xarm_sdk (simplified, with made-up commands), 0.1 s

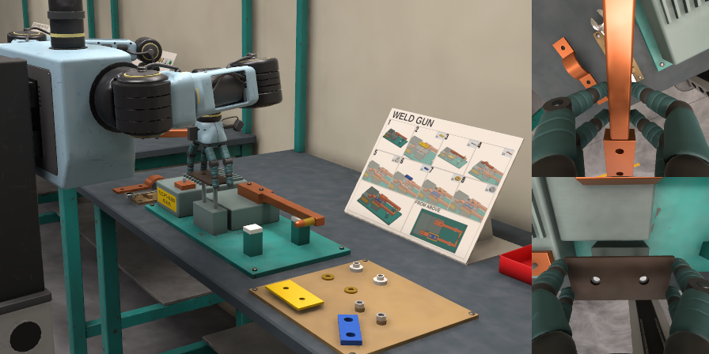R 434 107 133, 0 0 -100, -10 -99 0, 111, tips 19 -65 131, 19 63 131, -19 63 131, -19 -65 131. L 469 437 174, 0 0 -100, -59 -81 0, 17, tips 19 16 130, 19 -18 131, -19 -18 131, -19 16 131. Base. Camera -524 -1290 611, 60 75 -27, 78 -63 1
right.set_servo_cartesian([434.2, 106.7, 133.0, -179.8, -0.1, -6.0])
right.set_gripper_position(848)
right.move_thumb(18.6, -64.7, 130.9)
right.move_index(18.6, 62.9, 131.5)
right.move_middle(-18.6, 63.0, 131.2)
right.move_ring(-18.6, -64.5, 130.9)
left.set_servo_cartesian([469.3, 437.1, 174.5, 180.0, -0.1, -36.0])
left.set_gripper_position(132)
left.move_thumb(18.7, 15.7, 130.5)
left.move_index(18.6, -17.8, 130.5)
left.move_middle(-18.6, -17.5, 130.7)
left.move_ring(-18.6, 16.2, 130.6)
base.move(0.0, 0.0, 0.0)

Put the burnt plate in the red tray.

right.set_servo_cartesian([442.1, 67.0, 157.4, -180.1, -0.5, -6.5])
right.set_gripper_position(738)
right.move_thumb(18.6, -52.1, 134.5)
right.move_index(18.6, 38.3, 135.4)
right.move_middle(-18.6, 38.3, 135.3)
right.move_ring(-18.6, -39.5, 135.7)
left.set_servo_cartesian([468.5, 436.3, 180.5, 180.2, -0.1, -36.0])
left.set_gripper_position(19)
left.move_thumb(18.6, -6.8, 119.9)
left.move_index(18.6, 13.9, 112.6)
left.move_middle(-18.6, 14.6, 112.7)
left.move_ring(-18.6, -15.6, 112.8)
